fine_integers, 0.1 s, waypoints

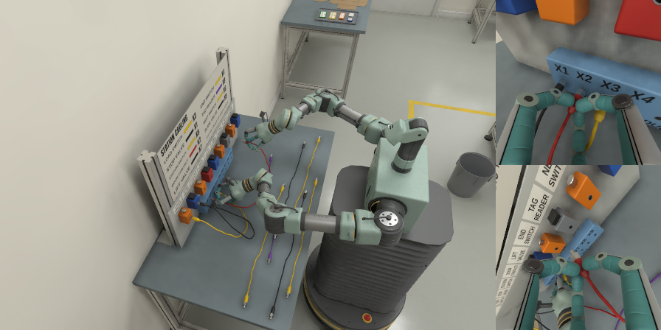R 647 -135 208, 74 10 -67, -66 -9 -74, 9, tips 0 -7 129, 15 6 133, -13 6 133. L 721 110 57, 81 37 -46, 57 -68 45, 8, tips 0 5 128, 13 -8 133, -14 -6 133. Base. Camera 265 911 1299, 23 -62 -75, -95 -31 -3
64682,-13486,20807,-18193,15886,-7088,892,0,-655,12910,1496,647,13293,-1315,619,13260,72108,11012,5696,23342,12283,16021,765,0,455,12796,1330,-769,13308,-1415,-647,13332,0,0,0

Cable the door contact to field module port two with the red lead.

64712,-13508,20788,-18196,15892,-7083,0,0,-526,12925,444,217,12590,-408,234,12641,72160,10768,5902,22579,10382,16169,0,0,1161,13007,827,-491,12820,-811,-448,12765,7,-25,-6
